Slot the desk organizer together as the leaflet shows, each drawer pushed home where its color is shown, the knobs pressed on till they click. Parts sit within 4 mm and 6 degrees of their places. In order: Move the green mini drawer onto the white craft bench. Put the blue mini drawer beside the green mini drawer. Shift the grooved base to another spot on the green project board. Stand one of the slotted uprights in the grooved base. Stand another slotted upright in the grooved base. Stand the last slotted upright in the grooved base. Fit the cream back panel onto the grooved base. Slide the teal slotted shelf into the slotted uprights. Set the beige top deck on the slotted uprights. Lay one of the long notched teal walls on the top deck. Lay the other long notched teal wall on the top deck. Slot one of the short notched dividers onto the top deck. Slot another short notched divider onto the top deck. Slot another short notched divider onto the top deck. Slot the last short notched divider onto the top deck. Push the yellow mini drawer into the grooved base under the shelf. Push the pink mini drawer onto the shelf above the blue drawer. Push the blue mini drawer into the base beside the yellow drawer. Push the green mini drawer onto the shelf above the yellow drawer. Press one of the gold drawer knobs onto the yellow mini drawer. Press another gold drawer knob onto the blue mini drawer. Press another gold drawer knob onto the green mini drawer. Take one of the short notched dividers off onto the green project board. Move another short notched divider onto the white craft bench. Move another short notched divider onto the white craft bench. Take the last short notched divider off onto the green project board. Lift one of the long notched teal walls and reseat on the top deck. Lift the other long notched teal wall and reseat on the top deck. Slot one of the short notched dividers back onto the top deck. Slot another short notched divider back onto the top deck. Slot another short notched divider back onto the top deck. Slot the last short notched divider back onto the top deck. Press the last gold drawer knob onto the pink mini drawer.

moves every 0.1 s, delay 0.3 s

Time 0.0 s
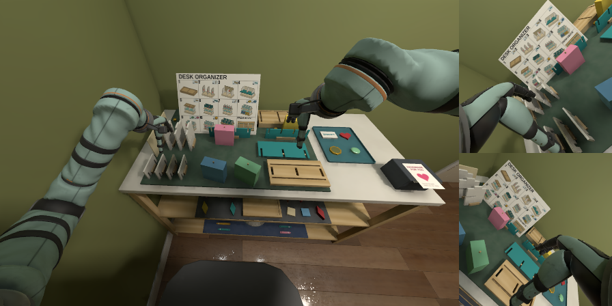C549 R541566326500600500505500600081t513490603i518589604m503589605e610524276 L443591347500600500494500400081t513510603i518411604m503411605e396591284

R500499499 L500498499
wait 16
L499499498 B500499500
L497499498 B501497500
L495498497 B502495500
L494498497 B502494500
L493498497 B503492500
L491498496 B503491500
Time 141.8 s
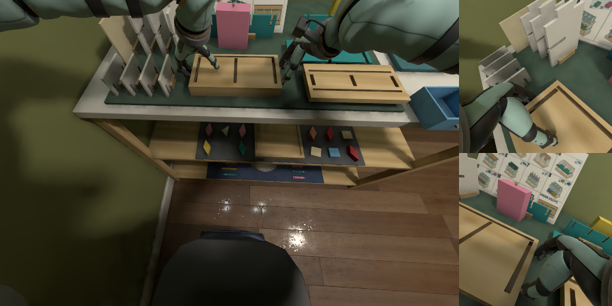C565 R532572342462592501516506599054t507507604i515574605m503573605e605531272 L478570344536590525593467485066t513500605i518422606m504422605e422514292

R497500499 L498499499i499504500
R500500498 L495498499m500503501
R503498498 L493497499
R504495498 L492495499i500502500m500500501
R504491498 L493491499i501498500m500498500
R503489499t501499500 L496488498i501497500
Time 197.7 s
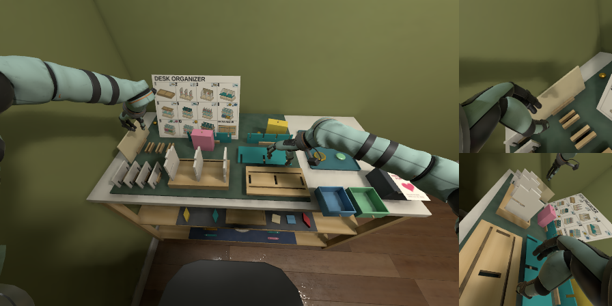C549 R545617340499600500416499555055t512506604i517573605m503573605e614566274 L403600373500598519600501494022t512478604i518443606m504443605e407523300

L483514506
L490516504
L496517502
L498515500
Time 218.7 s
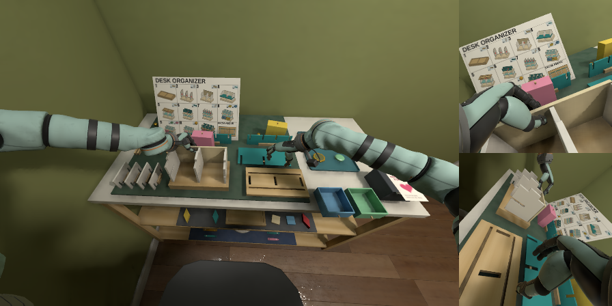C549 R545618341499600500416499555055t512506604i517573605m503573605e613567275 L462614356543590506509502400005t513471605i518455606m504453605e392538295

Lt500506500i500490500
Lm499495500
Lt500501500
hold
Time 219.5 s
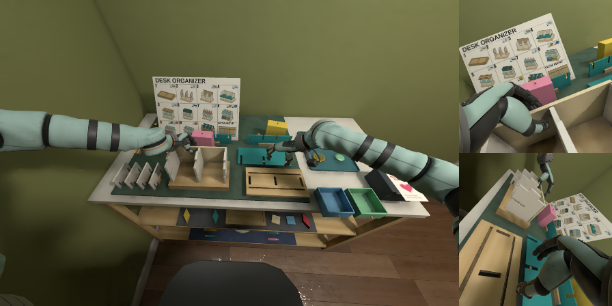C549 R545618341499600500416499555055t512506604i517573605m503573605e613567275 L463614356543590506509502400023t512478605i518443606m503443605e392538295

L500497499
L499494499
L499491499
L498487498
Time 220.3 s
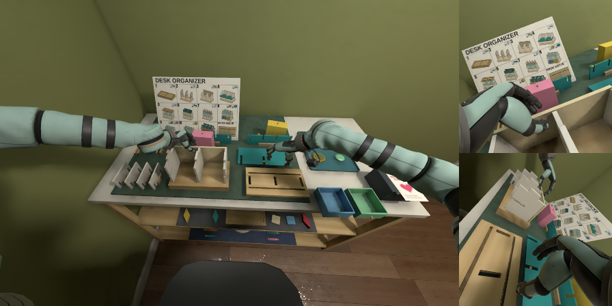C549 R545618341499600500416499555055t512506604i517573605m503573605e613567275 L462610356543590506509502400023t512478605i518443606m503443605e392536294

L498481501499491500500t500503500i500497500m500497500
L498482501499488500500t500502500i500499500m500499500
L498485502498486499500t500505500i500495499m500495500
L499488502497486499500t500501500i500499499m500499500
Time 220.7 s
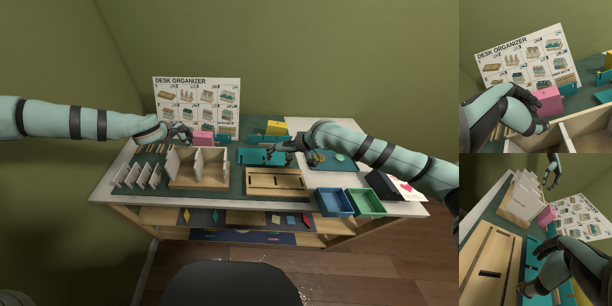C549 R545618341499600500416499555055t512506604i517573605m503573605e613567275 L461602357542590510518502402025t512479605i518442606m503442605e391531292

L499490502495487499500t500506500i500494500m500494500
L499493502493487499500t500502500i500499500m500499500
L499495502492487498500t500507500i500494500m500494500
L499496502491488497500t500501500i500499500m500499500
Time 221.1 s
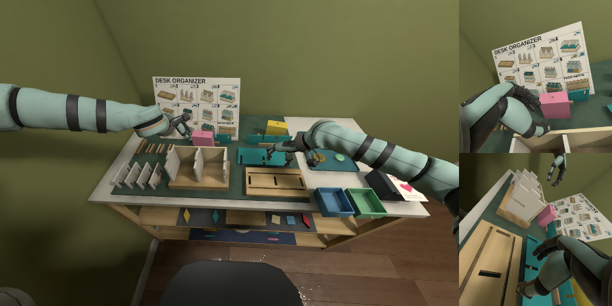C549 R545618341499600500416499555055t512506604i517573605m503573605e613567275 L460596358541590514537498407031t512482605i518439605m503438606e393527292

L498496502490488497500t500506500i500494500m500494500
L499497502490488498500t501502500i500499500m500499500
L499497503491487498500t501506500i500494500m500494500
L499497503491487497500t500502500i500498500m500499500e512496506
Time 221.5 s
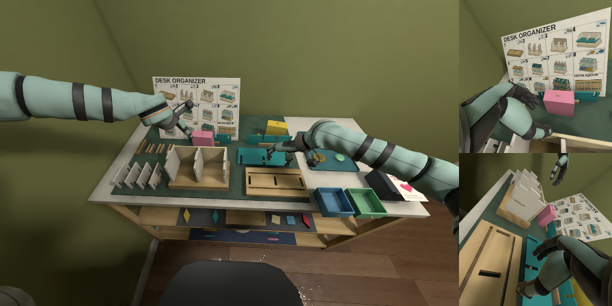C549 R545618341499600500416499555055t512506604i517573605m503573605e613567275 L459595359542590510554484417041t512487605i518434605m503434606e397525294

L499497502491488497500t500506500i500494500m500494500e511497506
L498496501491488498500t500503500i500497500m500498500
L498496501491488497500t500506500i500494500m500494500
L498498501491488497500t500503500i499497500m500497500
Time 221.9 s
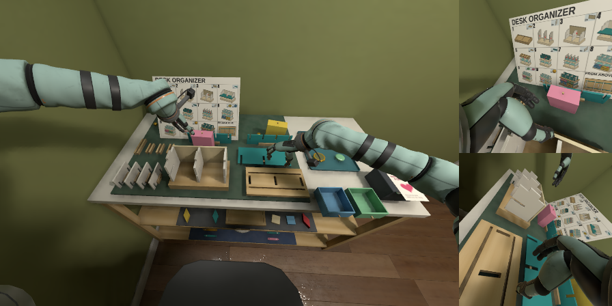C549 R545618341499600500416499555055t512506604i517573605m503573605e613567275 L459594361544590505568471433050t513492605i518430606m503430606e401523297

L498497502491488497500t500506500i499495500m500494500
L498497502490488497500i500497500
L498497501490488498500t500505500i500495500m500495500
L498496501491488498500t500504500i500496500m500496500
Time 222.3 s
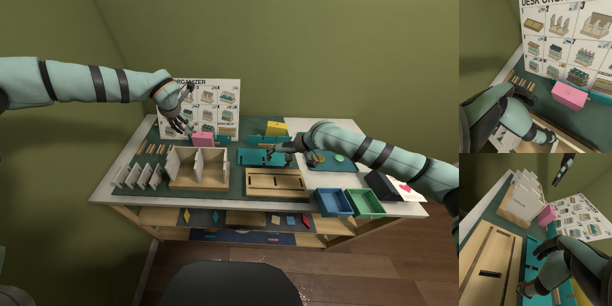C549 R545619341499600500416499555055t512506604i517573605m503573605e613568275 L458594362547588501577459451060t513497605i518424606m503424606e405524299

L498497501492488497500t500504500i500496500m500496500
L498497501492489497500t500504500i500496500m500496500
L498497501493491498500
L498498501494492499500
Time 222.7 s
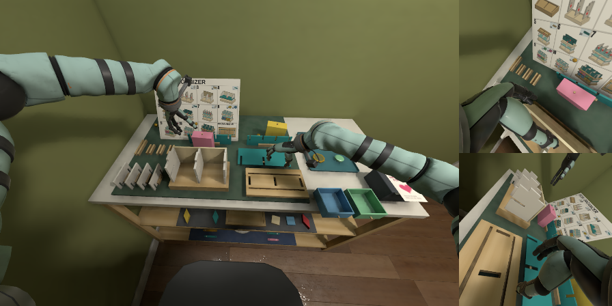C549 R545619341499600500416499555055t512506604i517573605m503573605e613568275 L458594363550587497582451470071t513503605i518419606m503419606e409525301

L499499500496494499500t500501500
L500499500498497499500
hold
hold
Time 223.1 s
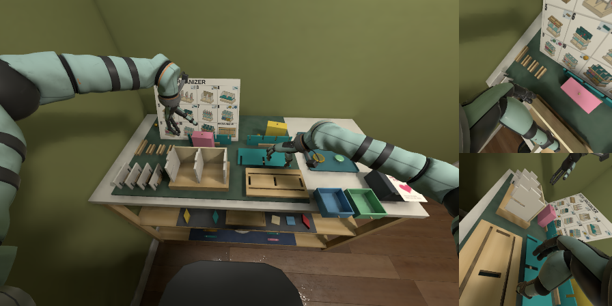C549 R545619341499600500416499555055t512506604i517573605m503573605e613568275 L457593364554584495584446490079t512506604i518415605m503415606e412526303

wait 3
L499499499
hold
hold
B500499500
L499498498 B502492500
B504478500
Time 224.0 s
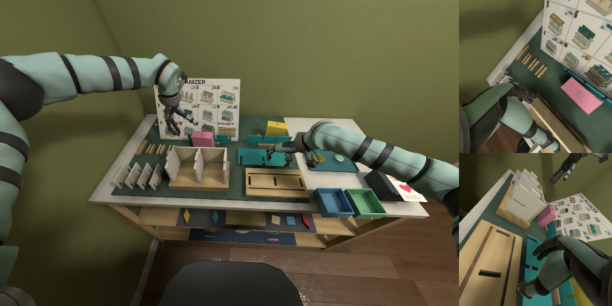C549 R545619341499600500416499555055t512506604i517573605m503573605e613568275 L457593364554584495583446492079t512507604i518415605m503415606e413526303

B506464501
B509453501
B510446501
B510445501
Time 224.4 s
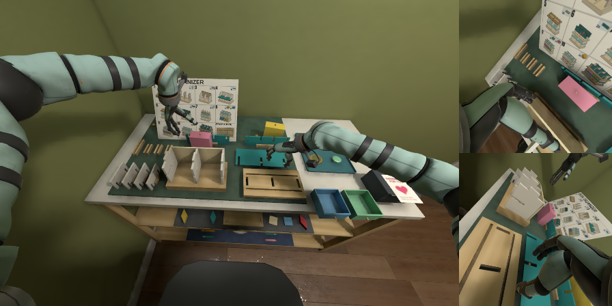C549 R547618341500600500416500554055t512506604i517573605m503573605e614568275 L458593364555583495583445492079t512507604i518415605m503415606e414526304

B509450501
B507460500
B505473500
B503487500
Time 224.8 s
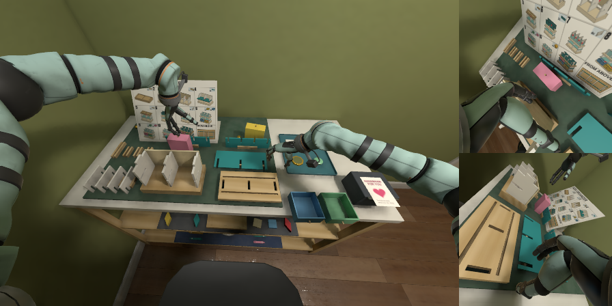C549 R545619341499600500416499555055t512506604i517573605m503573605e612568275 L457593364554584495584446492079t512507604i518415605m503415606e411526303

hold
hold
hold
hold
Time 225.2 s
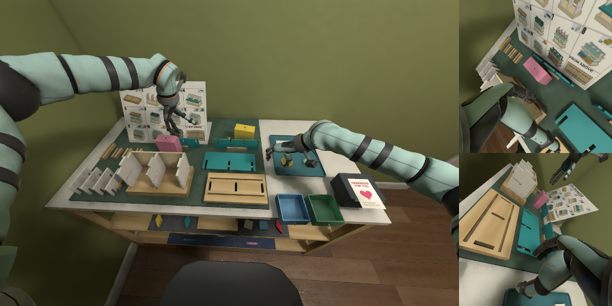C549 R544619341499600500416499554055t512506604i517573605m503573605e611568275 L456593364554584495584446492079t512507604i518415605m503415606e410526303

hold
hold
L499499499
hold
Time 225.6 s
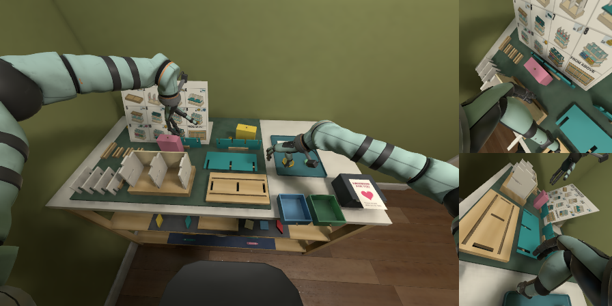C549 R545619341500600500416499555055t512506604i517573605m503573605e613568275 L457593364554584495583446492079t512507604i518415605m503415606e413526303

hold
hold
R500499500501500500500
R500500504503499499500
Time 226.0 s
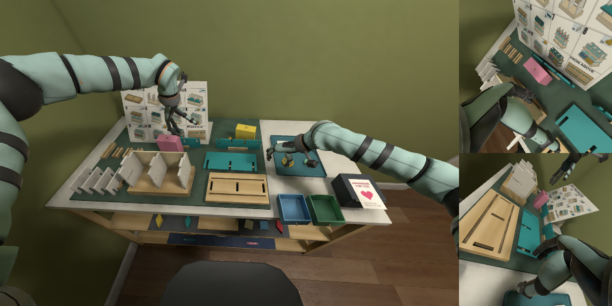C549 R545619341499600500416499555055t512506604i517573605m503573605e613568275 L457593364554584495584446492079t512507604i518415605m503415606e412526303

R499501509507498498500
R498501514511497497500e495501505
R497502518514496495500e494500507
R495501523518494494500e492502508
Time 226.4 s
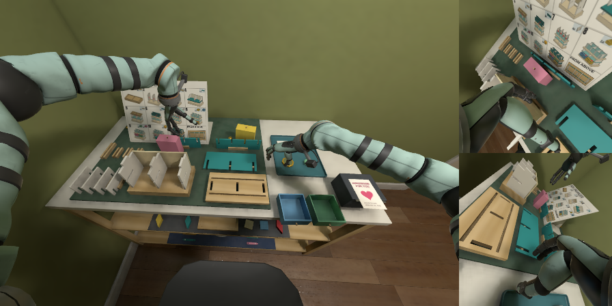C549 R545619343500600504416498554055t512506604i517573605m503573605e613568275 L457593364554584495584446492079t512507604i518415605m503415606e412526303

R493500527523492493500e491504508
R491498529526490492500e490504509
R488494530529487490500e488504510
R483491530533483488500e486505511
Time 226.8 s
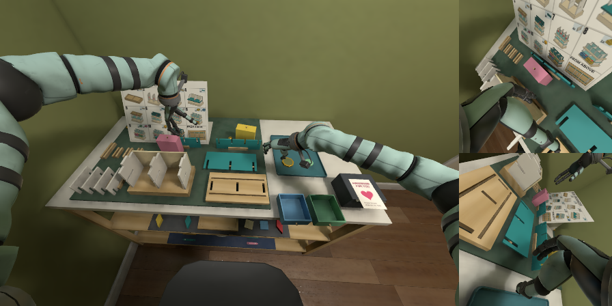C549 R544620353507596527411494546055t513506604i517573605m503573605e610569278 L457593364554584495583446492079t512507604i518415605m503415606e412526303

R477488526535480486500e485505512
R470486521537476485500e484505512
R463483514539472484500e483504512
R458474508540470486500e483501512
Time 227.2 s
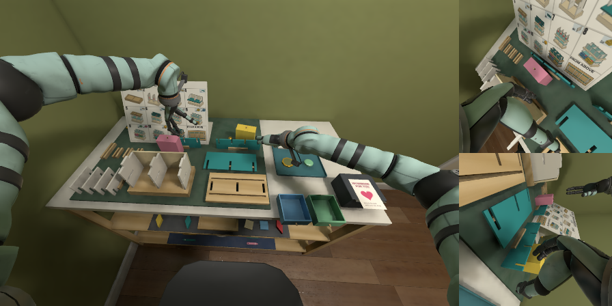C549 R538618368511573568402494521055t513506604i517573605m503573605e606570282 L457593364554584495584446492079t512507604i518415605m503415606e412526303

R456462502540469489500e484498512
R456456493540468490500e486495511
R456462483537466488500e486495511
R460471476535464485500e485495511
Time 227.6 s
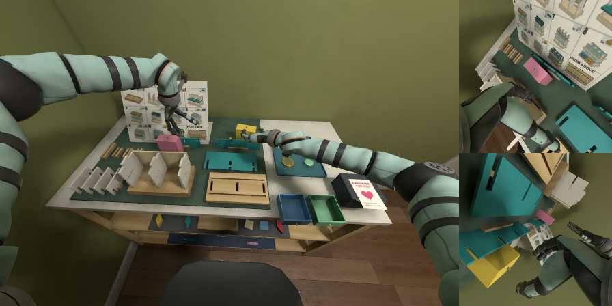C549 R521607376486523596403516482055t513506604i517573605m503573605e599571287 L457593364554584495583446492079t512507604i518415605m503415606e412526303

R465485470532463482500e484495510
R473497467529464479500e484494510
R481508468526466476500i500501500e484493510
R491518472522468473500e484493510
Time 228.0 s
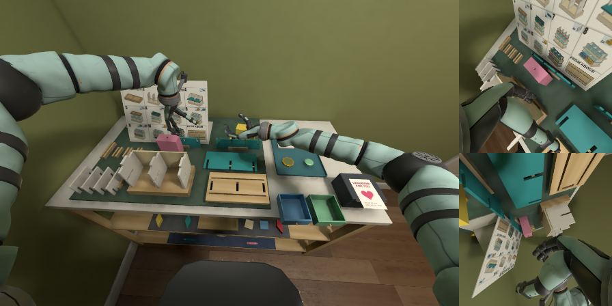C549 R502591368438482576429553454055t513506604i517573605m503573605e594568291 L457593364554584495583446492079t512507604i518415605m503415606e412526303

R501523479519471470500e484492509
R511525486516475468500e484492508
R518524492514478468500e484492508
R523521499512482468500e484492508
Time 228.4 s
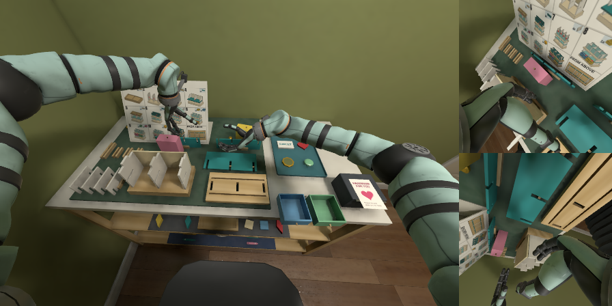C549 R494597354405493529480588457055t513506604i517573605m503573605e588565295 L457593364554584495583446492079t512507604i518415605m503415606e412526303

R527516504510487469500e485493507
R529510508508491471500e486492506
R528506509507493473500e486493506
R527503510507496475500e487494505
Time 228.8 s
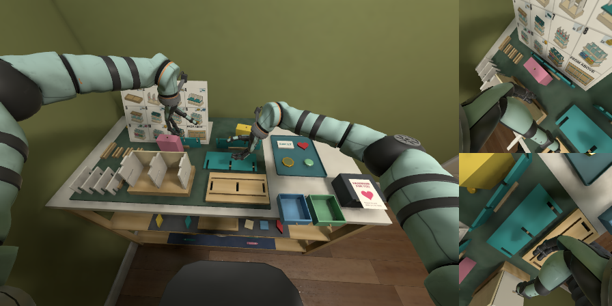C549 R503610351407537502535591477055t513506604i517573605m503573605e583562298 L457593364554584495583446492079t512507604i518415605m503415606e412526303

R524499510506498479500e488495504
R521496508505499482500e489496503
R517495507504501485500e491497503
R513495505503501488500e492497503
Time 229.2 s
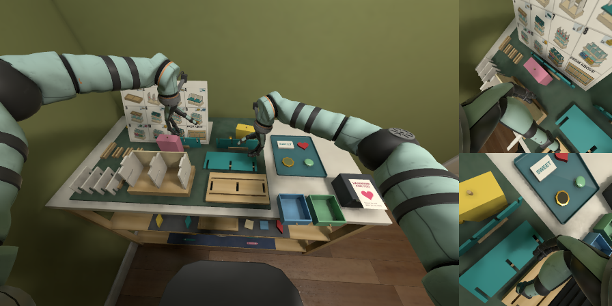C549 R516614355428569500569572490055t513506604i517573605m503573605e579559300 L457593364554584495583446492079t512507604i518415605m503415606e412526303

R509496503502501492500e494499502
R506496502501501495500
R503498500501500498500
hold
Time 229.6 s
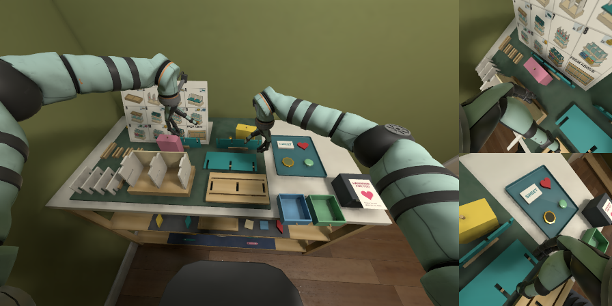C549 R523613358442582504581558492055t513506604i517573605m503573605e576558301 L457593364554584495583446492079t512507604i518415605m503415606e412526303

hold
Rt500499500m500501500 L502501499
R500500498t500498500i500502500m500502500 L504504499
R500501498m500503500 L507508499
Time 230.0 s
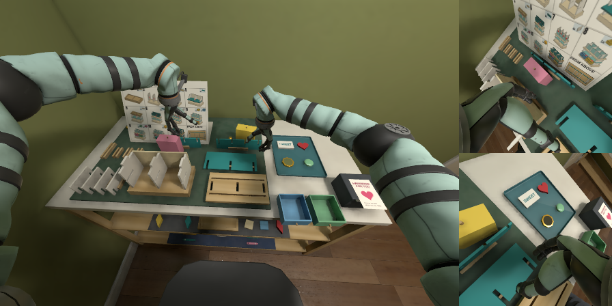C549 R524613359446584505584554493055t513506604i517573605m503573605e576557301 L457593364554584495583446492079t512507604i518415605m503415606e413526303

R500502498t500498500 L510512498
R500503499t500496500i500503500m501503500 L514517498
R500504499t500498500i500502500 L517520498
R500504498t500495500i500505500m500505500 L518522498
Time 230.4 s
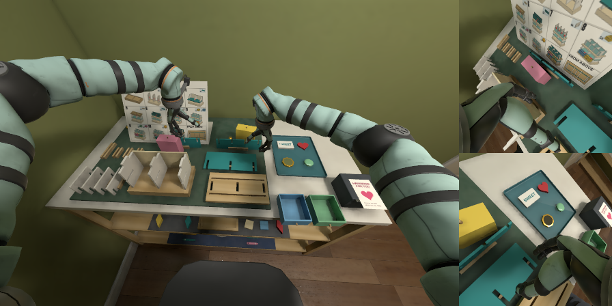C549 R524613359446584505584554493058t512504604i517575605m503575605e576557301 L459596364554584495583446492079t512507604i518415605m503415606e414528304

R500504498t500498500i500502500m500502500 L517523498
R500505499t500494500i500505500m500505500 L517523499
R500506499t500498500i500502500m500502500 L516522499
R500507499t500495500i500505500m500505500 L514521498
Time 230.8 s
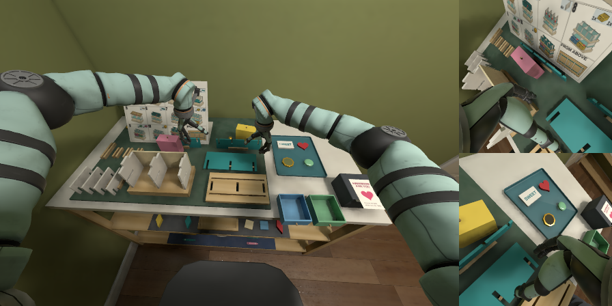C549 R524616359446584505584554493066t512500604i518579605m504579605e575559301 L466606363554584495584446492079t512507604i518415605m503415606e418533307

R500508498t500498500i500502500m500502500 L513520498
R500510498t500497500i500503500m500504500 L509518499
R500512498m500502500 L506517499
R500513498 L503515498
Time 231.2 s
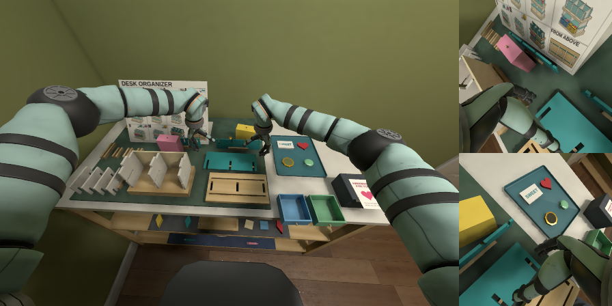C549 R524619359446584505584554493076t512495604i518584605m504583605e575561301 L473617363554584495584446492079t512507604i518415605m503415606e424540309

R500513499 L501515498
R500513499 L500513498
R500512499 L500512499
R500510499 L500511499
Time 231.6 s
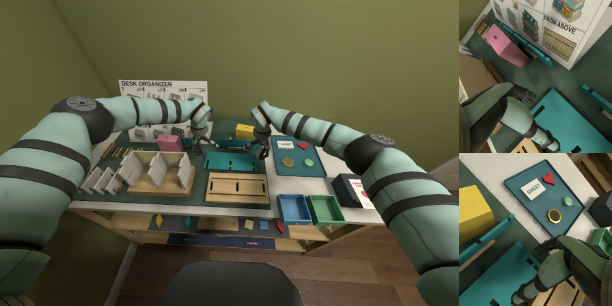C549 R524625359446584505584554493080t512493604i518586605m504585605e574564301 L476625363554584495583446492079t512507604i518415605m503415606e427546310

R500509499 L500509499
R500507499 L500507498
R500504498 L500505498
R500502498 L500502499
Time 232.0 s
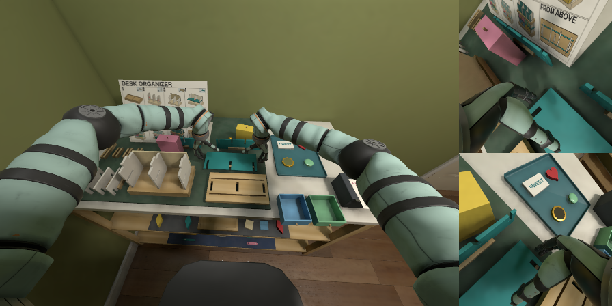C549 R524631359446584505584554493080t512493604i518586605m504585605e572567300 L476631363554584495583445492079t512507604i518415605m503415606e429550310

R500501499 L500501499
hold
hold
hold
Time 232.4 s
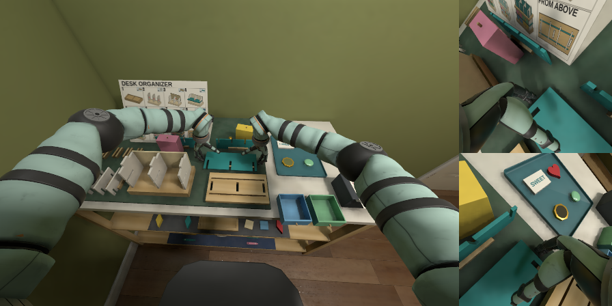C549 R524633359446584505584554493080t512493604i518586605m504585605e572569300 L476633363554584495583446492079t512507604i518415605m503415606e429552310

hold
hold
L501497498
hold
L500498499
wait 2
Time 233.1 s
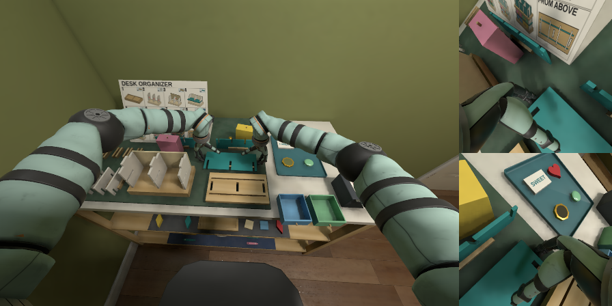C549 R524634359446584505584554493080t512493604i518586605m504585605e572569300 L476633363554584495583446492079t512507604i518415605m503415606e430552310

R499498499 L500500499
R498499498 L501501499
R497499498 L502501499
R498499498 L502501499
R499499499
hold
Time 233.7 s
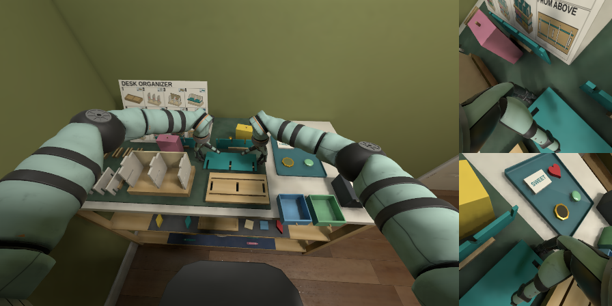C549 R523634359446584505584554493080t512493604i518586605m504585605e571569300 L476634363554584495583446492079t512507604i518415605m503415606e430553310

L500498499
hold
hold
R499498499
